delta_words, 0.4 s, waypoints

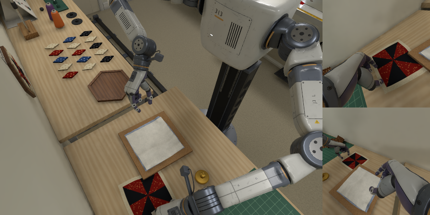R -66 677 497, 32 88 -35, -73 0 -68, 26, tips 15 19 124, 15 75 125, 7 44 75, -10 40 66, -21 39 59. L 12 827 153, -10 97 23, 91 0 41, 26, tips 15 -19 124, 15 -75 126, 6 -44 74, -10 -40 65, -22 -40 59. Base. Camera 859, 0 81 58, 100 0 0

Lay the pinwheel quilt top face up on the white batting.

R right 0 open 1t500500500i500500500m500500500r500500500l500500500 L right 6 down 1 away 4 ccw 1 open 1t500500501i500499500m499500500r500500500l500500500 B500500500
